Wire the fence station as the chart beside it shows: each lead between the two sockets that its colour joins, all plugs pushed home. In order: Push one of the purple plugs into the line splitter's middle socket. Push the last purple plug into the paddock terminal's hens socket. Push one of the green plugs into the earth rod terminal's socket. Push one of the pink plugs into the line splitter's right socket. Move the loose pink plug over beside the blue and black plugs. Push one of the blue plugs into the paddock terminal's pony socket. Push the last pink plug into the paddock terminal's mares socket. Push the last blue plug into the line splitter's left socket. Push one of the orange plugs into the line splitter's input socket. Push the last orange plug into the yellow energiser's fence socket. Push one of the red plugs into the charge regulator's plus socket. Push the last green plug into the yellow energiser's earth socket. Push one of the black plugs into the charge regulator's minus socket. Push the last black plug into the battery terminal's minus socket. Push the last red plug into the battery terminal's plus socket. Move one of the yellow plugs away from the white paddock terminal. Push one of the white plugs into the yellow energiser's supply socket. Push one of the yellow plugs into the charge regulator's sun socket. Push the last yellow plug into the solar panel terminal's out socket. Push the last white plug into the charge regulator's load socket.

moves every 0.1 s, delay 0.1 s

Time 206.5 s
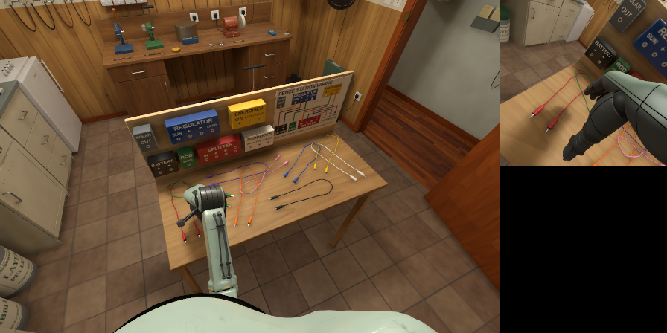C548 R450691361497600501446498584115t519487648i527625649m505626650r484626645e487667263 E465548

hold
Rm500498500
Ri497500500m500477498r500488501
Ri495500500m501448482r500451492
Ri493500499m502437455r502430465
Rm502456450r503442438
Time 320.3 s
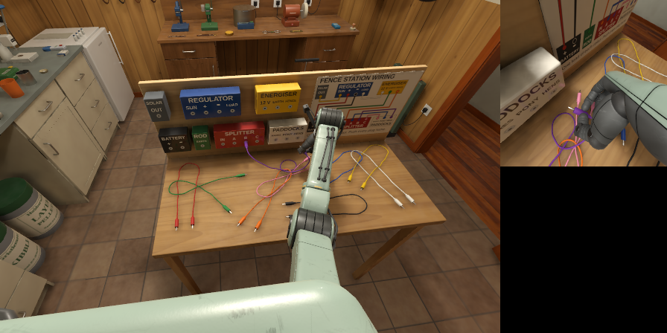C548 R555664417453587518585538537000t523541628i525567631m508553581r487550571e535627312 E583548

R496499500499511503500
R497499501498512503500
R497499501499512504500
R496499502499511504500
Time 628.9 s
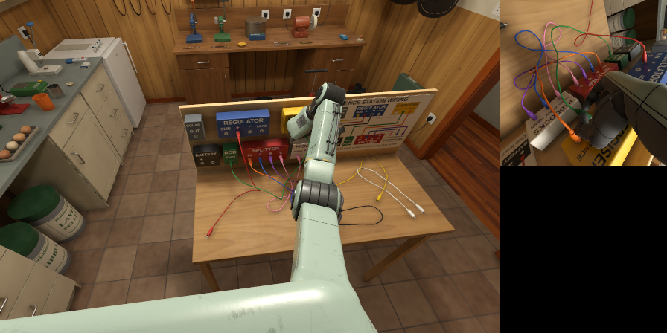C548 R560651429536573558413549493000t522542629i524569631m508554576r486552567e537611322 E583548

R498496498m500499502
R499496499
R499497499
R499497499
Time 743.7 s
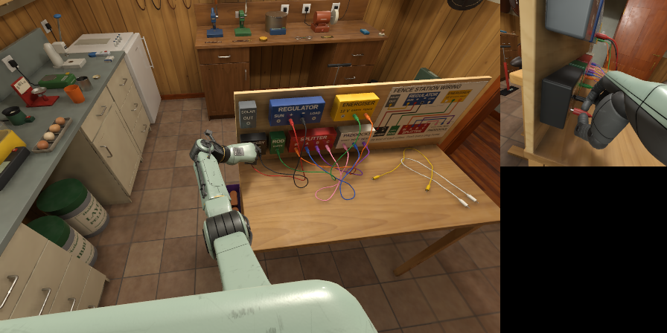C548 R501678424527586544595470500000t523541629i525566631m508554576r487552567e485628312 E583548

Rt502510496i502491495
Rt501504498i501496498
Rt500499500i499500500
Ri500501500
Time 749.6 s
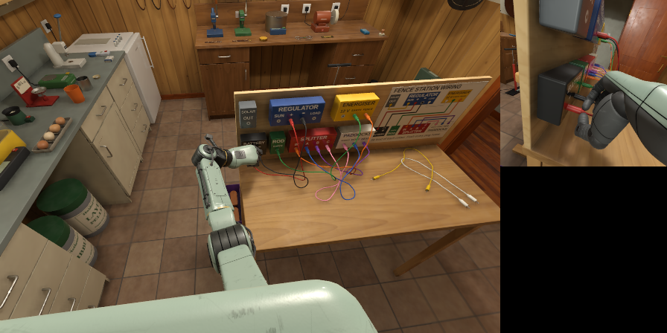C548 R501679422524585547595470506003t522540629i524572630m508552585r487549575e487635306 E583548

Ri499503500m500500503r500499503
Rt500500499
Rt500501500i500499500
hold
Rt500499500i500501500
R499497498
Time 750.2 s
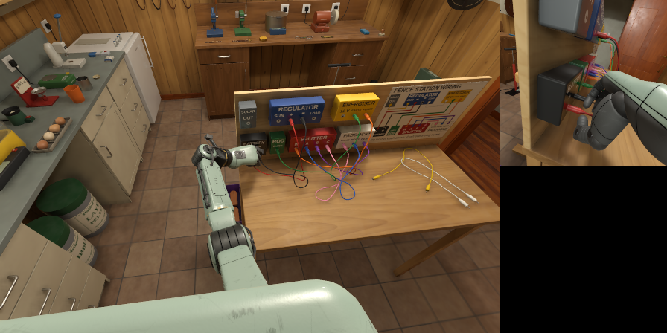C548 R501679422524585547595470506009t522537629i524576630m508552589r487548580e487635306 E583548

R498494496
R497489491
R497485486500499500500
R499483482499497500500
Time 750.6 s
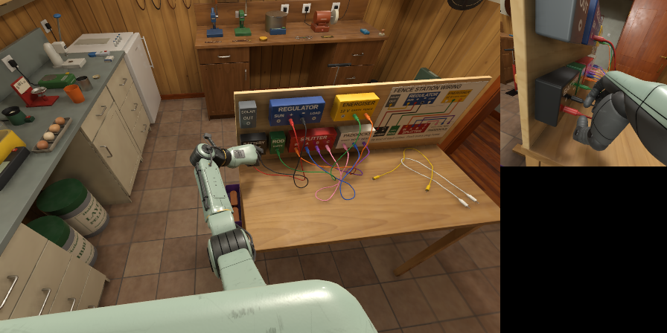C548 R500675419524585547595470507010t522535628i523578630m508552589r487548580e487637304 E583548

R501482480499494500500
R502482479499491501500
R502484478498488501500
R503486478497486501500
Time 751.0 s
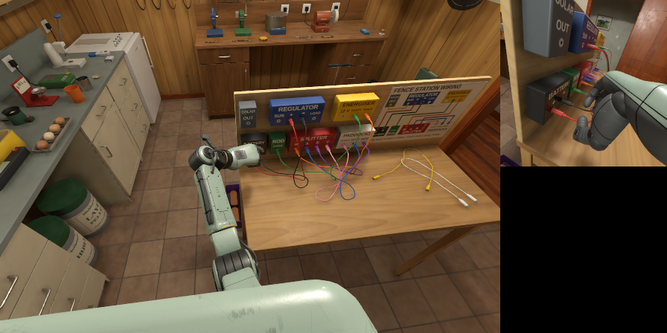C548 R500667410517586548594471518010t522535628i523578630m508552589r487548580e490646295 E583548

R503489479497485501500
R504493481498485501500
R505496482498485501500
R505498482497485501500
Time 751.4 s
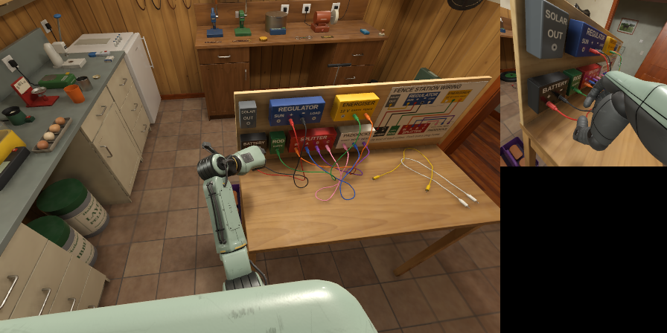C548 R500663401505588547588474540010t522535628i523578630m508552589r487548580e495655284 E583548

R505499483497485501500
R506500484497485502500
R508501484498486502500
R509501484498485501500
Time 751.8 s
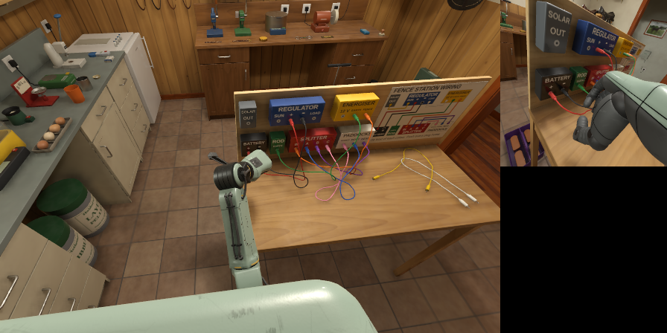C548 R501663393493590543577478560010t522535628i523578630m508552589r487548580e501660275 E583548

R509501485497485501500
R510501486497485502500
R511502487497485502500
R511503488497485501500
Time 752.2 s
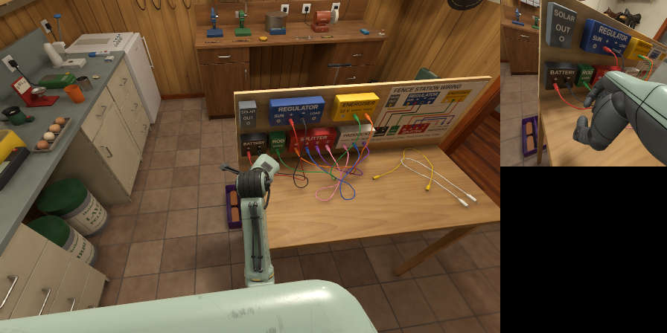C548 R505663385482591536561482577010t522535628i523578630m508552589r487548580e507663268 E583548

R512503488498485501500
R513503489498485502500
R513504490497485502500
R513504491497485502500
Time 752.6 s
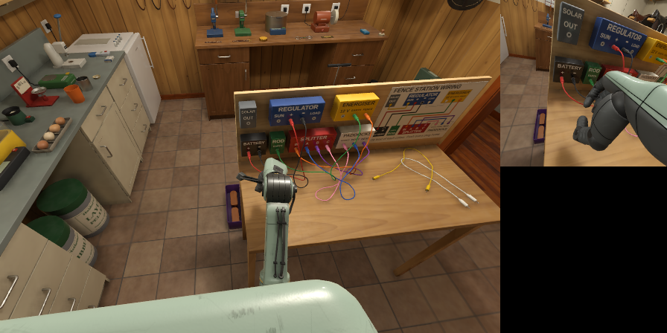C548 R510665379472592528542485590010t522535628i523578630m508552589r487548580e512664265 E583548

R512505491497486501500
R513506491497486501500
R514506492497485502500
R514506493497485502500
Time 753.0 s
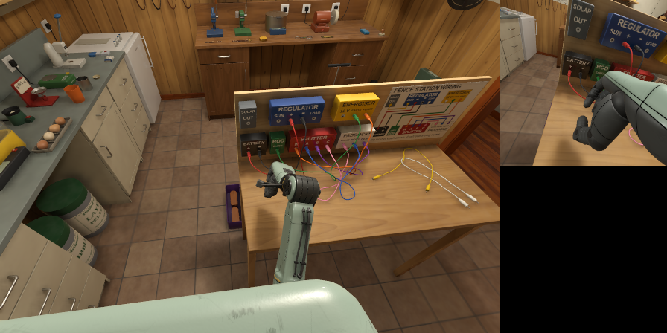C548 R515667374466592517520490597010t522535628i523578630m508552589r487548580e517664266 E583548

R514507494498485501500
R514508494498485501500
R514508494497485501500
R514508494497485501500
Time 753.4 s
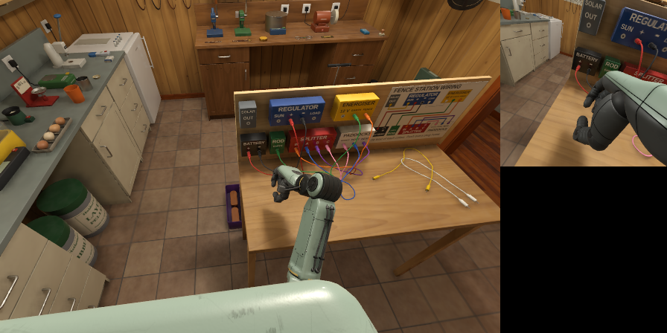C548 R521670370461592505497493600010t522535628i523578630m508552589r487548580e523662269 E583548

R514509495497485502500
R514509496497486501500
R512508496498487501500
R510508497498489501500
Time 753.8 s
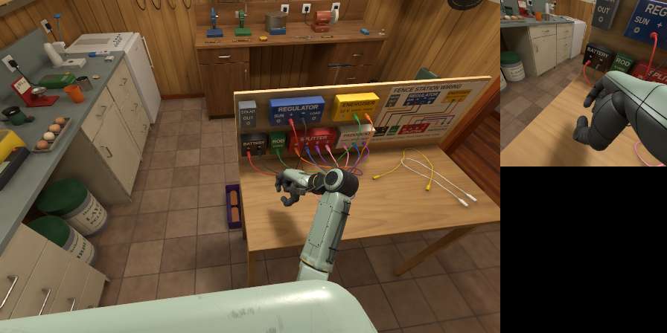C548 R527674367460591493475497597010t522535628i523578630m508552589r487548580e529659274 E583548

R508507498498492501500
R506504498499494500500
R504503499499496500500
hold
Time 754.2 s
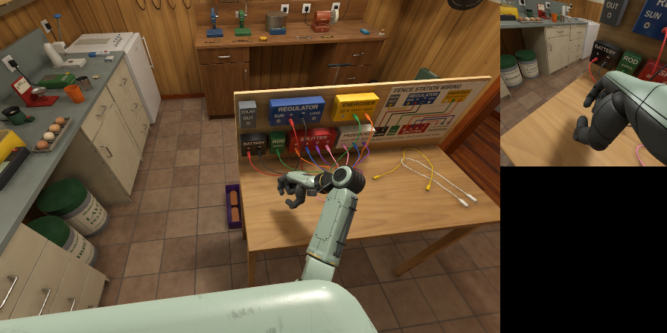C548 R530677365460591486464499593010t522535628i523578630m508552589r487548580e533656278 E583548

R501500500
hold
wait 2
B502500500
B507500500
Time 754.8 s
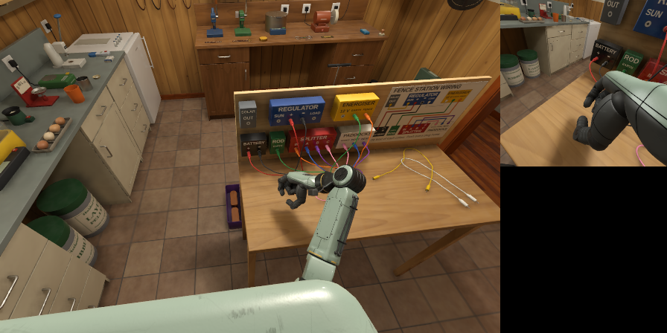C548 R531677365460590485463499593010t522535628i523578630m508552589r487548580e533656279 E583548

B514500500
B521500500
B529500500
B536500500
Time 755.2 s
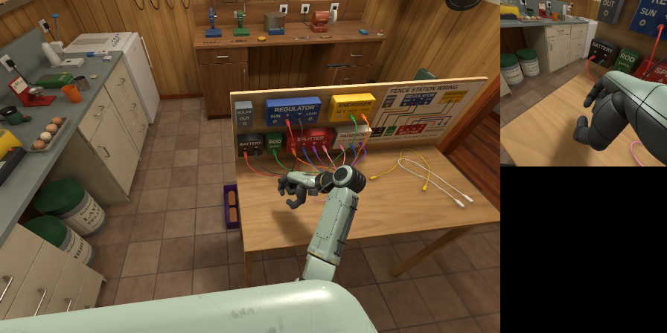C548 R531677365460591485463499593010t522535628i523578630m508552589r487548580e534656279 E583548

B541500500
B547500500
B552500501
B555500501
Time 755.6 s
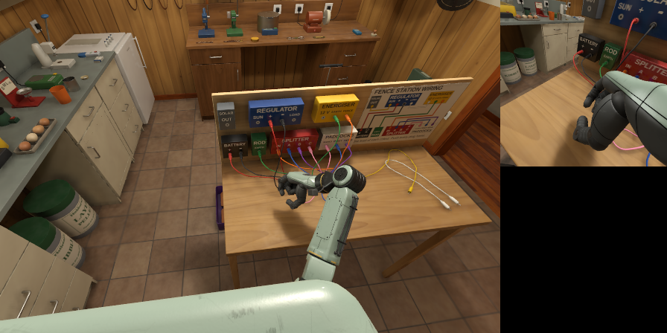C548 R531677365460591485463499593010t522535628i523578630m508552589r487548580e534656279 E583548

B558500500
B561500500
B562500500
B563500500
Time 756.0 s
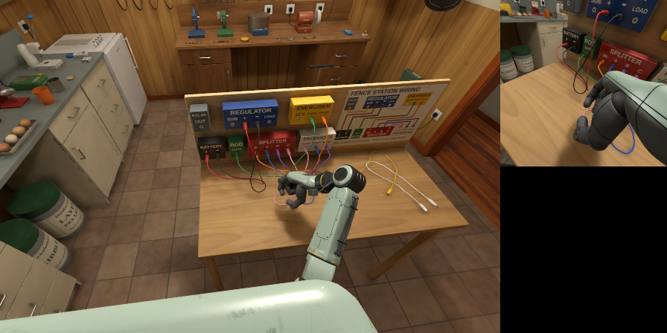C548 R531677365460590485463499593010t522535628i523578630m508552589r487548580e533656279 E583548

B562500501
B560500501
B558500500
B555500500
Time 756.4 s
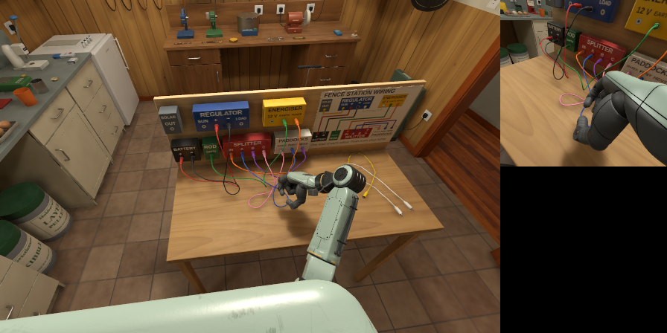C548 R531677365460590485463499593010t522535628i523578630m508552589r487548580e533656279 E583548

B551500500
B546500500
B540500500
B534500500
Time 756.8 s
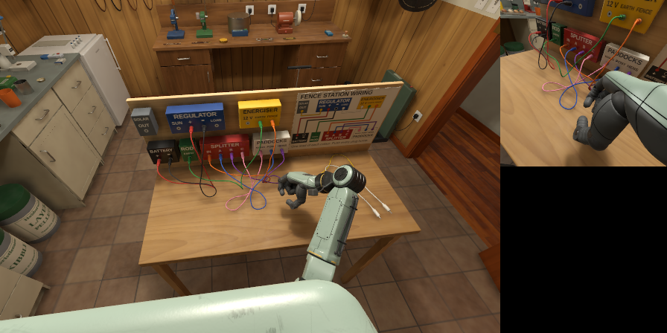C548 R531677365460590485463499593010t522535628i523578630m508552589r487548580e533656279 E583548

B527500500
B520500501
B513500501
hold
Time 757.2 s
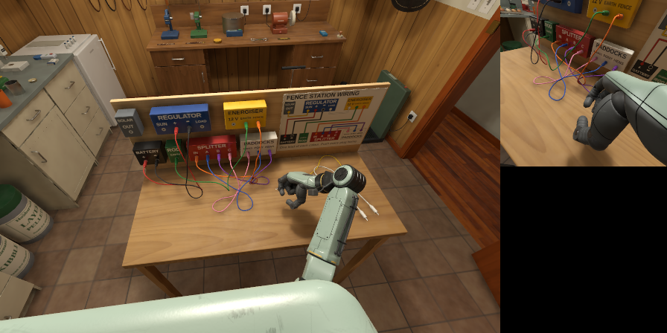C548 R531677365460590485463499593010t522535628i523578630m508552589r487548580e533656279 E583548

hold
hold
hold
hold
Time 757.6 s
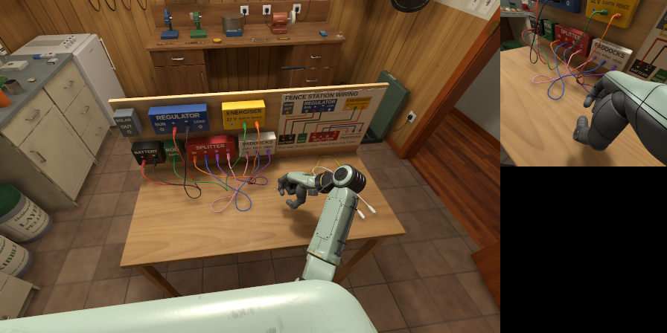C548 R531677365460590485463499593010t522535628i523578630m508552589r487548580e534656279 E583548

R501502502
R500503505
R500506511500501500500
R501509516
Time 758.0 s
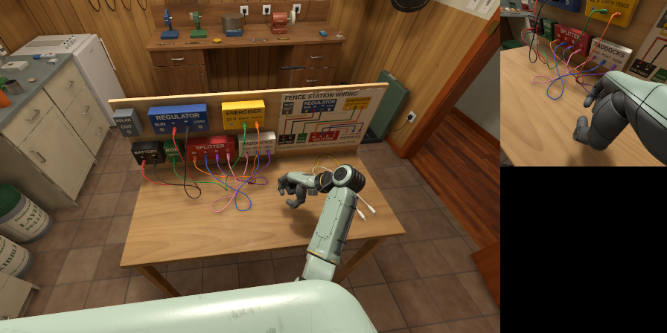C548 R531678366460590485463499593010t522535628i523578630m508552589r487548580e533655279 E583548

R502512521500502500500
R503514525
R503516527501502500500
R503517529501503500500
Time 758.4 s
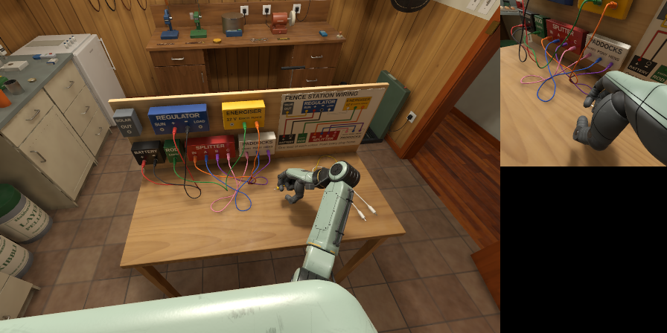C548 R532683375459590485465500594010t522535628i523578630m508552589r487548580e535652285 E583548

R502517529501503499500
R502517529
R502515527501502499500
R503513524501503499500
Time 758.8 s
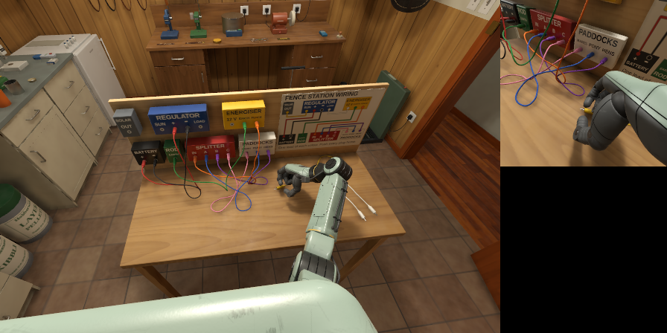C548 R533691388459590486468499595010t522535628i523578630m508552589r487548580e537645293 E583548

R502511519
R502508514501502500500
R501505510
R501503506
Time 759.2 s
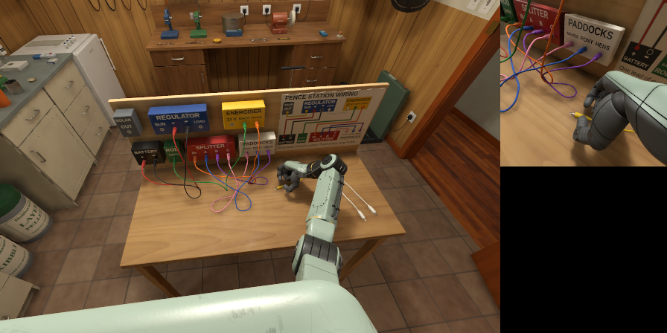C548 R534696397458590487470500595010t522535628i523578630m508552589r487548580e539639300 E583548

R500501503
hold
hold
hold
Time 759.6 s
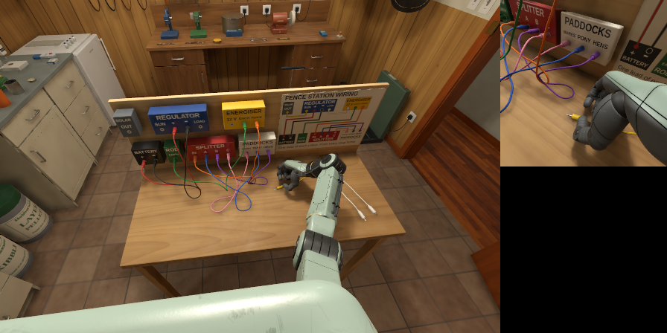C548 R534696399458590488471499596010t522535628i523578630m508552589r487548580e539637302 E583548

R500502500
R500505500
R500508500
R499511500500499499500
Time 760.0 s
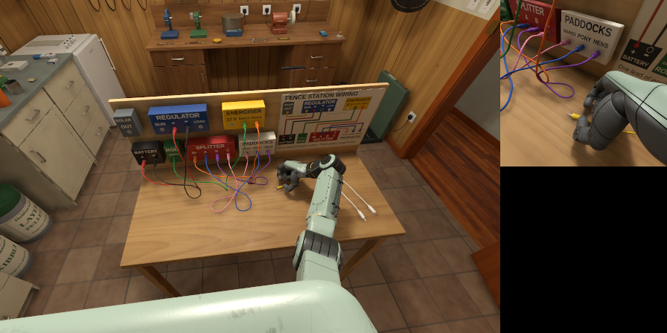C548 R534698399459590488471499596010t522535628i523578630m508552589r487548580e539637302 E583548

R499513500
R499513500501499500500
R500510500
R500506500
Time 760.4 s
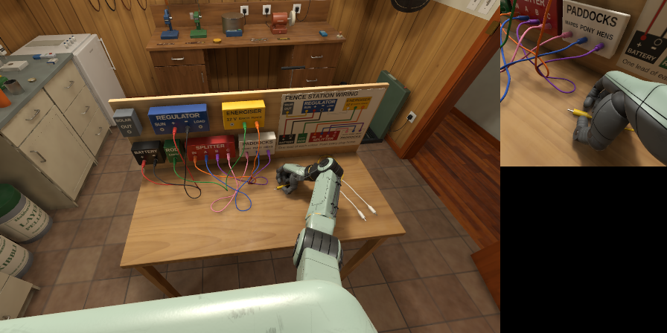C548 R534703399459590488469499595010t522535628i523578630m508552589r487548580e539636303 E583548

hold
hold
Rt499503501i500497500
Rt499504501i500495500
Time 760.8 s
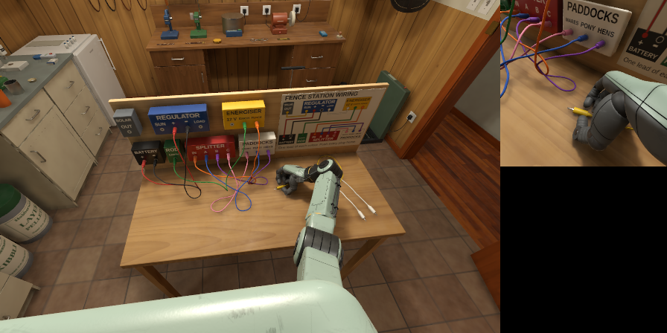C548 R534704399459591488469498595010t523535628i523578630m508552589r487548580e539636303 E583548

hold
Ri501495500
Ri501495500
Rt500502500i501495500
